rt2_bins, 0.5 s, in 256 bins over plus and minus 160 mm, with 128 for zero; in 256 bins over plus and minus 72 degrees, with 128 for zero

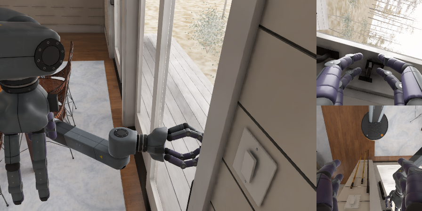R 425 -138 1419, -1 1 -100, -1 100 1, 151, tips 22 -87 176, 22 87 176, -22 87 176, -22 -87 176. L 884 38 1246, 98 -19 -4, 8 22 97, 40, tips 22 32 176, 22 -27 176, -22 -31 176, -22 29 176. Camera 550 -587 1831, 23 81 -53, 97 -23 8

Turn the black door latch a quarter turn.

0 128 128 128 128 128 128 0 128 128 128 128 128 128 128 128 128 128 128 128 73 138 131 129 128 128 120 128 134 128 128 124 128 128 126 128 128 130 128
